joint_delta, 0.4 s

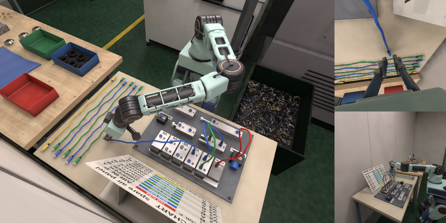R joints -38 84 -84 83 66 62 -142, 635 -160 921, 10 -47 -88, 98 21 0, 22. Torso joints 381. Base. Camera 860 223 1651, -51 -25 -82, -49 87 4

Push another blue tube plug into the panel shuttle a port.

R503513519505508473495500
